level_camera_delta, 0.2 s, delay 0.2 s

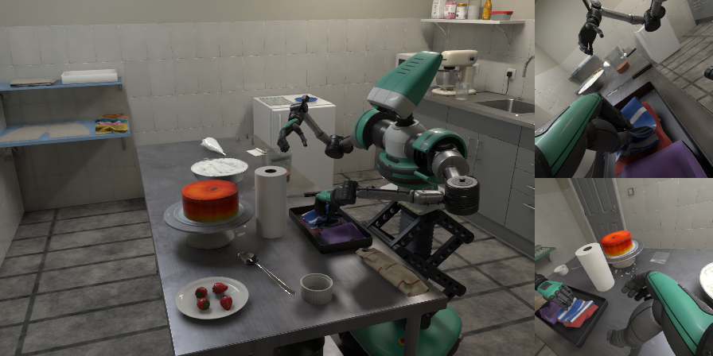R 110 525 1851, 34 64 -69, -90 -1 -44, 66, tips 15 6 124, 21 88 125, 4 87 125, -12 88 122, -28 89 109. L 211 695 1538, -12 94 32, 32 34 -88, 0, tips 15 -39 125, 24 -50 126, 4 -48 125, -12 -47 122, -28 -49 109. Base. Camera 1594, 0 34 94, 100 1 0

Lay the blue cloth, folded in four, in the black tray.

R500500500500500500499t500499500i500500500r500500500l500500500 L500501500506501502500t501502498i499492500m500488500r500487500l499486501 B500500500
